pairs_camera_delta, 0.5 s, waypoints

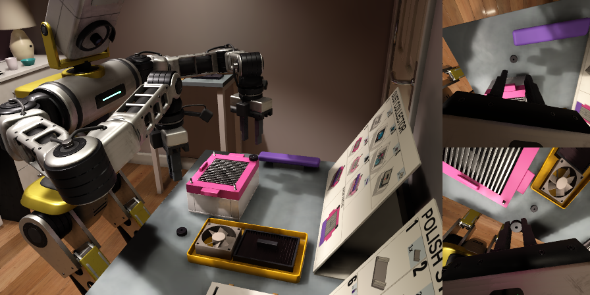R -107 58 875, 6 90 43, 40 37 -84, 22. L 86 -28 1066, 5 90 43, 74 25 -62, 37. Base. Camera 1351, -6 -90 -43

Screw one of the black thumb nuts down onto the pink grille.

R: position x=+24 y=-15 z=+23 rotation rx=-0.5 ry=-7.7 rz=-3.5 grip=-4 | L: position x=+0 y=+32 z=+28 rotation rx=-1.1 ry=-16.2 rz=-7.7 | base forward=+0 left=+0 turn_left=+0.0
